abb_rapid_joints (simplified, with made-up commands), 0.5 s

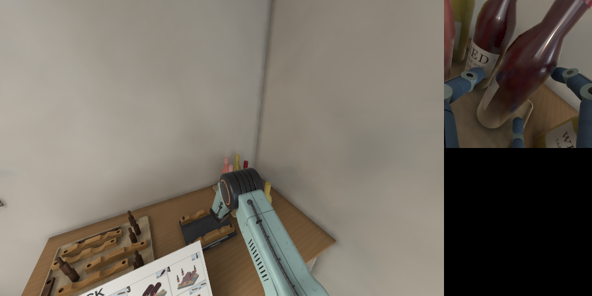R joints 7 59 90 -110 65 -115, 622 -290 95, 37 -90 -22, -93 -38 0, 102, tips 0 -59 146, 51 29 147, -51 29 147. Torso joints 320. Base. Camera 50 168 743, 80 -41 -44, -45 -89 0
MoveAbsJ [6.7,59.2,90.2,-110.4,65.4,-115.2], v10, fine, tool0;
g_MoveTo 101.8;
Set_thumb [0.0,-59.5,146.4];
Set_index [50.9,29.4,146.7];
Set_middle [-50.7,29.1,146.6];
Set_torso [320.5];
Set_base [0.0,0.0,0.0];

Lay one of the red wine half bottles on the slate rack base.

MoveAbsJ [7.8,59.8,89.1,-111.4,64.6,-115.4], v30, fine, tool0;
g_MoveTo 100.3;
Set_thumb [0.0,-53.2,146.4];
Set_index [47.1,27.4,146.5];
Set_middle [-46.9,27.3,146.7];
